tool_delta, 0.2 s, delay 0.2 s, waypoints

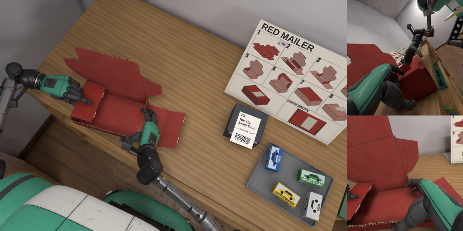R -125 902 291, -62 65 44, 57 -2 82, 96, tips 15 -15 122, 23 108 122, 1 119 121, -13 110 121, -27 104 102. L -320 905 378, 56 82 -13, -79 58 20, 49, tips 15 -7 125, 15 -99 125, 6 -43 73, -10 -40 66, -21 -39 59. Base. Camera 960, 1 94 34, 100 -2 0

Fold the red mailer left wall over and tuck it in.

R499500502504502500500t500500500i493513494m508462504r500500500l499501499 L500504514490500498497t500497500i500501500m500500502r500500500l500499499 B500500500
